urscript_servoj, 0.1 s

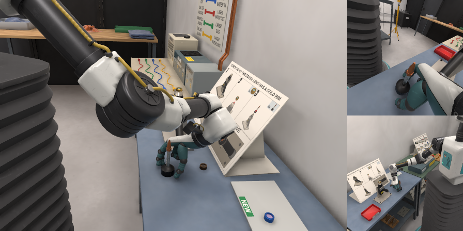R joints -1 45 73 88 -87 -73, 267 -414 17, -33 18 -93, 47 88 0, 62, tips 15 8 124, 24 85 125, 7 85 124, -10 40 66, -21 39 59. Torso joints 424. Base. Camera -329 -638 507, 84 31 -43, 37 -93 6
servoj([-0.0203, 0.7921, 1.2704, 1.5427, -1.5211, -1.2804])
rq_move(91)
set_thumb([0.015, 0.008, 0.124])
set_index([0.024, 0.085, 0.125])
set_middle([0.007, 0.085, 0.124])
set_ring([-0.010, 0.040, 0.066])
set_little([-0.021, 0.039, 0.059])
set_torso([0.424])
set_base([0.000, 0.000, 0.0000])

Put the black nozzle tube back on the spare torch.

servoj([-0.0203, 0.7888, 1.2679, 1.5342, -1.5221, -1.2791])
rq_move(153)
set_thumb([0.015, 0.022, 0.124])
set_index([0.024, 0.073, 0.125])
set_middle([0.007, 0.074, 0.125])
set_ring([-0.010, 0.040, 0.065])
set_base([0.000, 0.000, 0.0003])
